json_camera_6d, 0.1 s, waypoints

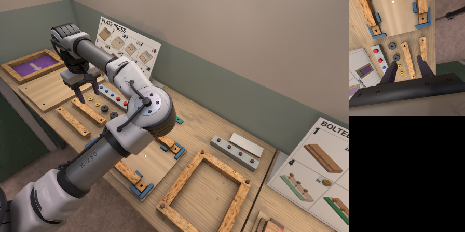R -322 -77 672, -8 66 74, -60 56 -57, 52. Base. Camera 644, 8 -66 -74
{"arm": {"position": [-0.322, -0.077, 0.672], "rotation": [0.793, 0.496, -0.354, -0.603, 0.560, -0.568], "gripper": 0.052}, "base": [0.000, 0.000, 0.000]}

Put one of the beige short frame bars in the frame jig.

{"arm": {"position": [-0.370, -0.071, 0.741], "rotation": [0.788, 0.498, -0.362, -0.611, 0.559, -0.561], "gripper": 0.052}, "base": [0.000, 0.000, 0.000]}
